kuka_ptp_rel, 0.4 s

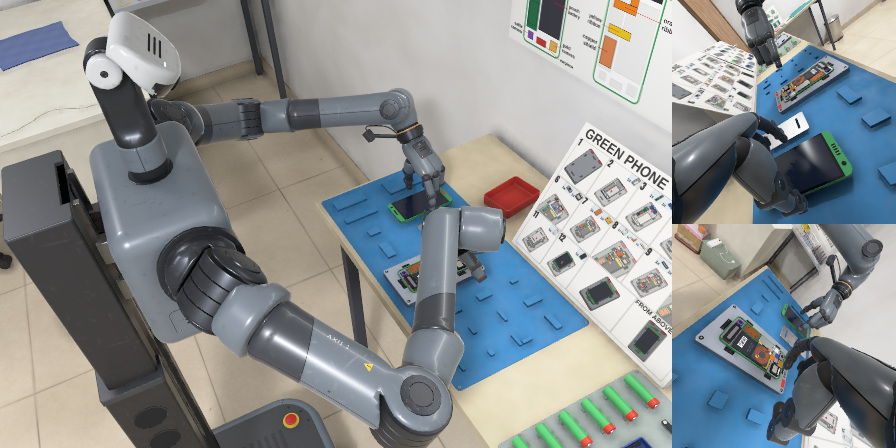R joints 40 60 -48 115 74 -56 -32, 557 -123 77, 23 -9 -97, 15 99 -5, 30, tips 17 15 108, 27 79 109, 6 44 75, -13 40 66. L joints 42 45 -38 87 86 -70 -47, 606 149 39, 0 0 -100, -18 98 0, 53, tips 17 1 124, 28 -93 125, 6 -43 75, -13 -40 67. Torso joints 681. Base. Camera 71 -788 981, 23 69 -69, 91 -41 -11

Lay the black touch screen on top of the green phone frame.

R: PTP_REL {A1 0.17, A2 -0.52, A3 -0.30, A4 -0.35, A5 -0.39, A6 -0.01, A7 0.16}
L: PTP_REL {A1 0.11, A2 -0.30, A3 -0.01, A4 -0.84, A5 0.37, A6 -0.29, A7 -1.58}
